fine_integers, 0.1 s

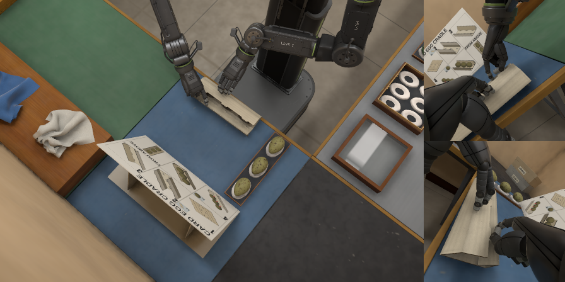R 430 -52 34, 1 4 -100, 35 93 4, 0, tips 27 66 79, 21 94 101, 5 34 54, -8 32 49, -18 31 46. L 330 9 54, 9 0 -100, -100 -3 -9, 81, tips 13 7 104, 18 -85 105, 3 -90 104, -11 -86 102, -23 -85 87. Base. Camera 890 391 1419, -24 -20 -95, -64 77 1
42962,-5233,3404,5654,30849,645,0,2701,6583,7928,2081,9393,10144,470,3357,5376,-819,3194,4903,-1829,3142,4561,32956,878,5422,-22051,21451,-1043,8060,1259,725,10406,1780,-8540,10513,298,-8988,10437,-1063,-8624,10212,-2311,-8531,8720,0,0,0

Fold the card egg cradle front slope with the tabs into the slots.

42820,-5626,2430,5628,30925,-2,0,2714,6553,7964,2081,7293,10644,494,3295,5423,-824,3205,4898,-1831,3161,4525,32991,854,5432,-22050,21452,-1045,8012,1253,725,10406,1783,-8546,10503,298,-8588,10537,-1080,-8554,10205,-2299,-8478,8728,1,-5,-3
